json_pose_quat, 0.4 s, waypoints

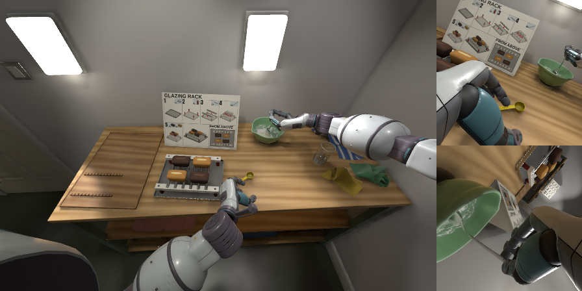R 870 -157 200, 82 57 -4, -55 78 -28, 0, tips 21 49 152, 32 67 154, 7 64 154. L 445 -44 123, 49 -59 -64, -77 -63 0, 30, tips 21 -23 153, 22 -93 154, 9 -54 93. Base. Camera 109 13 726, 67 12 -73, 17 -99 0
{"right": {"position": [0.870, -0.157, 0.200], "rotation": [0.684, -0.309, 0.652, 0.109], "gripper": 0.000, "thumb": [0.021, 0.049, 0.152], "index": [0.032, 0.067, 0.154], "middle": [0.007, 0.064, 0.154]}, "left": {"position": [0.445, -0.044, 0.123], "rotation": [0.181, 0.819, -0.388, 0.383], "gripper": 0.030, "thumb": [0.021, -0.023, 0.153], "index": [0.022, -0.093, 0.154], "middle": [0.009, -0.054, 0.093]}, "base": [0.000, 0.000, 0.000]}

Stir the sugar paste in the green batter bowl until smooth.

{"right": {"position": [0.870, -0.128, 0.199], "rotation": [0.684, -0.309, 0.652, 0.108], "thumb": [0.024, 0.080, 0.138], "index": [0.029, 0.050, 0.147], "middle": [0.007, 0.049, 0.145]}, "left": {"index": [0.022, -0.092, 0.154], "middle": [0.009, -0.054, 0.092]}}
